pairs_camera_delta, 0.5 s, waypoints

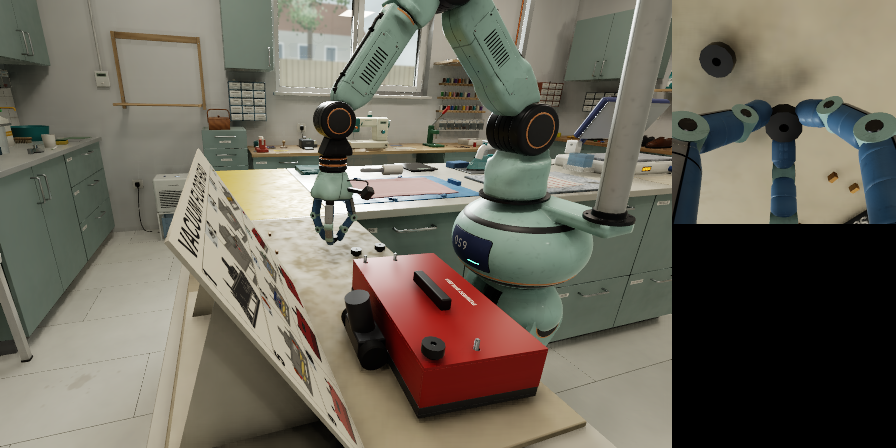R -10 27 799, -2 94 33, -92 11 -37, 19, tips 0 -18 146, 15 9 146, -15 8 146. Base. Camera 353, 2 -94 -33

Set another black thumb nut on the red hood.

position x=+47 y=-15 z=-119 rotation rx=+1.1 ry=-53.4 rz=-18.6 grip=-14 thumb thumb_x=+0 thumb_y=+11 thumb_z=-5 index index_x=-15 index_y=-9 index_z=-9 middle middle_x=+15 middle_y=-8 middle_z=-8 | base forward=+0 left=+0 turn_left=+0.0
